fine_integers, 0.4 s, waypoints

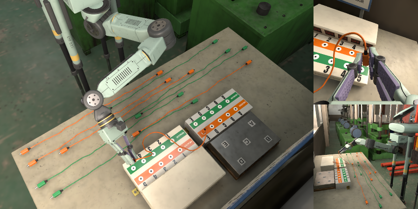R 828 -234 147, 84 3 -54, 19 -95 23, 13. Base. Camera 1114 -344 1009, -41 32 -86, 60 80 1
82832,-23390,14652,26271,4245,14385,1309,0,0,0

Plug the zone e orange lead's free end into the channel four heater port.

85060,-20335,13295,24780,897,18762,7,-1,0,0
